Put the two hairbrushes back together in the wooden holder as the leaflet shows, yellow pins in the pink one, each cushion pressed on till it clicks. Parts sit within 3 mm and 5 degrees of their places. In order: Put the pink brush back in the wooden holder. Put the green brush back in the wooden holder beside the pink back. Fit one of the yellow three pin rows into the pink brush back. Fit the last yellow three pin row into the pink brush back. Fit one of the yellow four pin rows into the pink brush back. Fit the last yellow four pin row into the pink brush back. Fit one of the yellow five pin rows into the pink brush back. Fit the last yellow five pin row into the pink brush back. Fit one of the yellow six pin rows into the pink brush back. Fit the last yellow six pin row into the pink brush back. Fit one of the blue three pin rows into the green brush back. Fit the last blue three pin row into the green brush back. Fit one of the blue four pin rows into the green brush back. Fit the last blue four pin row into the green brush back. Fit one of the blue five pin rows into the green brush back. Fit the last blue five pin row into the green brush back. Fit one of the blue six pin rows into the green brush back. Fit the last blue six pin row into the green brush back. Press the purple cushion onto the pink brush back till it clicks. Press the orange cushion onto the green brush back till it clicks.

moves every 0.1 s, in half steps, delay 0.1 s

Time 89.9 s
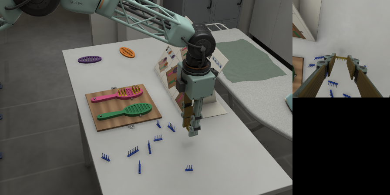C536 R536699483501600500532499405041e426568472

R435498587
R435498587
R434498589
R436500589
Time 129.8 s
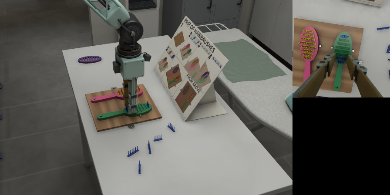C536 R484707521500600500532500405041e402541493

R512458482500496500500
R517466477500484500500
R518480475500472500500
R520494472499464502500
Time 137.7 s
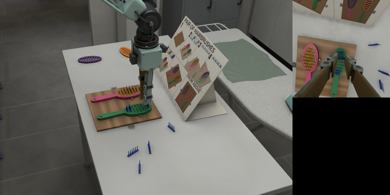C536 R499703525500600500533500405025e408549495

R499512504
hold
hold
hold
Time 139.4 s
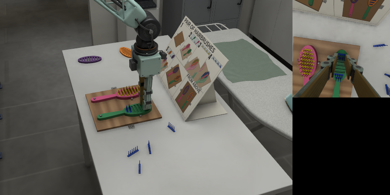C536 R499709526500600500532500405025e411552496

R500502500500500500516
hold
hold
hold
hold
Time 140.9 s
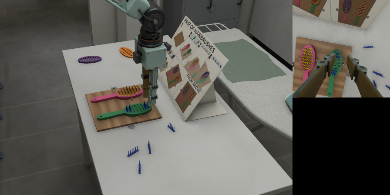C536 R507698518500600500540500408041e411550490

R570508425500474500500
R566514427500476498500
R559522433500478498500
R545534451499486496500
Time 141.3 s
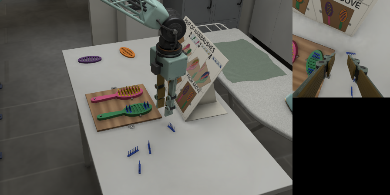C536 R521700503498600501555502417044e420560482

R529542470497494497500
R514538488
R505526497
R500510498
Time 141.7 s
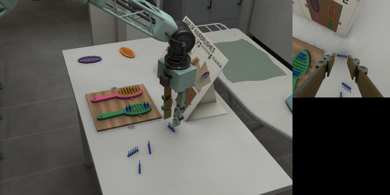C536 R525707499499600500558501418044e424566480

hold
hold
hold
R500512500
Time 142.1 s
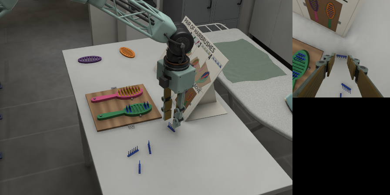C536 R525708499500600500558500418044e424566480

R501522498500502500500
R501528498
R500524498
R500516500
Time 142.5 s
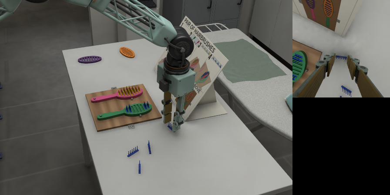C536 R525713498499600500557500418044e425568480

R500510500
R500504500
hold
hold
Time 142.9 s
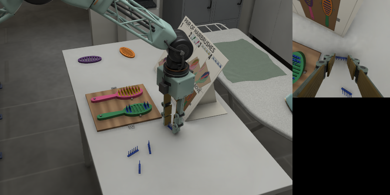C536 R525714498500600500557500418044e425569480

R500500500500500500460
R500500500500500500460
R500500500500500500460
R500500500500500500460
R500500500500500500490
R500500500500500500490
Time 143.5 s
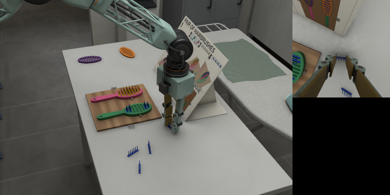C536 R525714498500600500557500418033e425569480

R500500500500500500490
hold
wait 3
R500486500
R498470500
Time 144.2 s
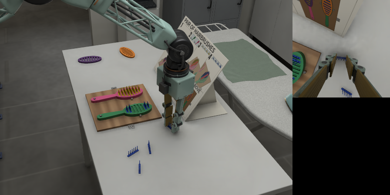C536 R525713498500600500557500418033e425568480

R493444506
R487430514500502500500
R463440534500508502500
R440464555500516502500
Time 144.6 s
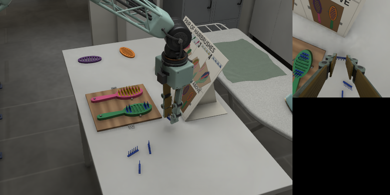C536 R521701501501600501555500416033e419559481

R427488568499522502500
R423494571499522502500
R427500568501522504500
R431504563501520504500
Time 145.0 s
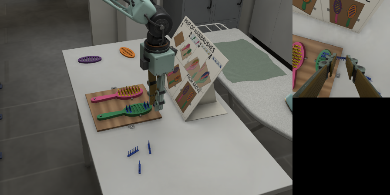C536 R505699516501600500540499408033e410549490

R445512551501516504500
R458520539501510504500
R476524520
R490520509
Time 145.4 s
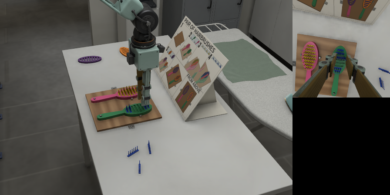C536 R496703524500600499532499405033e407547495

R499510502
hold
hold
R500500500
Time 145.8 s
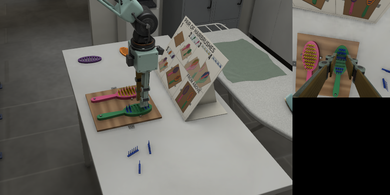C536 R496704525499600500533500405033e407548495

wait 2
R500508500
R500516500
R500520500
R500516500
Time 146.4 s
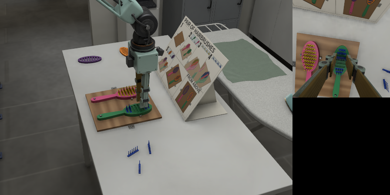C536 R496706525499600500533500405033e408549496

R500512500
R498510500
R498508500
R500508500
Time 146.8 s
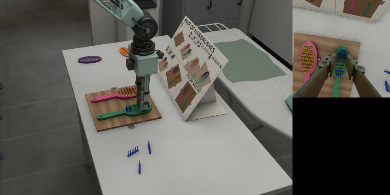C536 R496709525499600500533500405033e409550496

hold
hold
R500502500500500500516
hold
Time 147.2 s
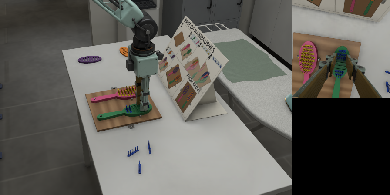C536 R496709525499600500533500405033e409550496

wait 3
R500500500
hold
hold
R500486500
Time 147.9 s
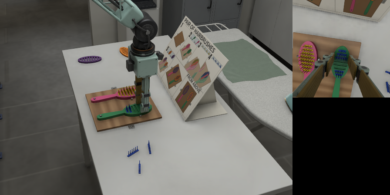C536 R496710525499600500533500405049e409551496

R500468498
R499448482500502500500
R498442461500504500500
R499458430500508500500
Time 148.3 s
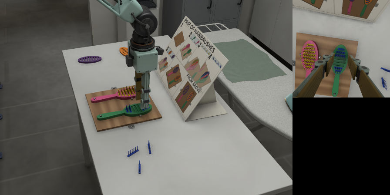C536 R496700521500600500531500405049e406545493

R499482405500510500500
R499500391500512502500
R496502387500514502497
R497502389500514500500
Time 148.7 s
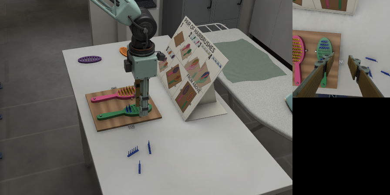C536 R495698499500600501523501403049e405540480

R497502389498514500500
R497500389498514500500
R499502391496514501500
R499502391496514501500
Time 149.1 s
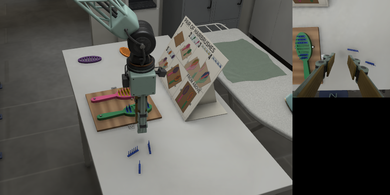C536 R495699476500600501513501401046e405538466

R497504391498514500500
R496508394498512500500
R497514400496512501500
R500528426496508501500
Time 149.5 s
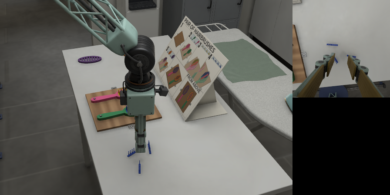C536 R494700453500600501503501400046e406538453

R500540451
R498538478
R500526494
R500510500
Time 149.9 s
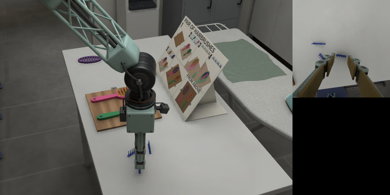C536 R494707447500600501502501400046e409542449

hold
hold
R500500500500502500500
hold
